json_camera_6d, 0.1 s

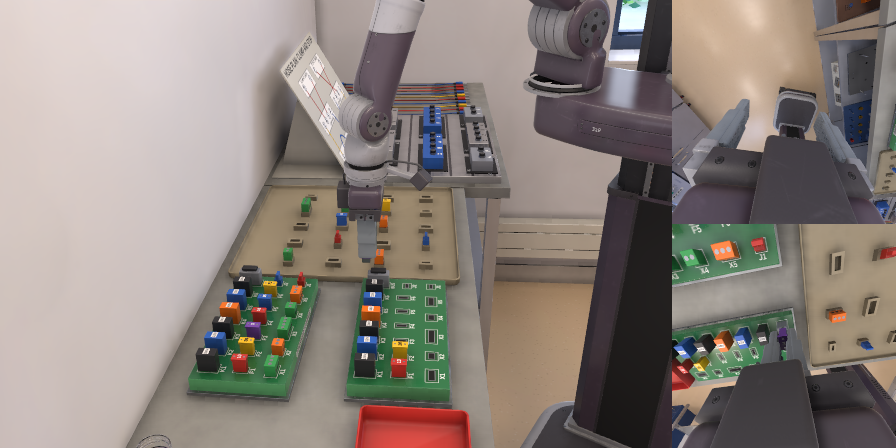R 52 38 1094, 4 88 47, 12 -47 87, 12. L 436 134 678, 4 89 46, -81 -24 54, 94. Base. Camera 644, -4 -89 -46
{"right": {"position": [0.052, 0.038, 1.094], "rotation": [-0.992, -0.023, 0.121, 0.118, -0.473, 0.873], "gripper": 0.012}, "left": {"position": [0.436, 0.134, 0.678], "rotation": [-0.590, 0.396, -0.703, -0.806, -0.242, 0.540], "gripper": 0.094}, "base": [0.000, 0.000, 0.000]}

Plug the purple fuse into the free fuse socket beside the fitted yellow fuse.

{"right": {"position": [0.066, 0.064, 1.045], "rotation": [-0.992, -0.018, 0.123, 0.117, -0.466, 0.877], "gripper": 0.000}, "left": {"position": [0.436, 0.134, 0.678], "rotation": [-0.590, 0.397, -0.703, -0.806, -0.243, 0.540], "gripper": 0.094}, "base": [0.000, 0.000, 0.000]}
